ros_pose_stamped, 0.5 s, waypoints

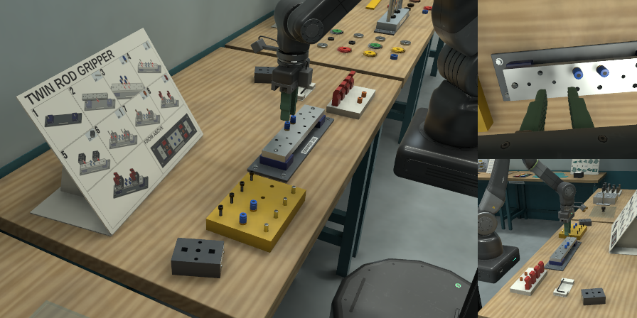R 415 225 111, 0 0 -100, 1 -100 0, 26. Base. Camera 53 1173 616, 39 -75 -53, -88 -47 1
pose: {position: {x: 0.4145, y: 0.2252, z: 0.1107}, orientation: {x: 1.000, y: 0.004, z: -0.001, w: 0.002}}
gripper: {position: 0.0256}
base: {forward: 0.0000, left: 0.0000, turn_left: 0.000}

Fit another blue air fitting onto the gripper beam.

pose: {position: {x: 0.3819, y: 0.4129, z: 0.1041}, orientation: {x: 1.000, y: 0.004, z: -0.002, w: 0.001}}
base: {forward: 0.0001, left: -0.0002, turn_left: 0.000}
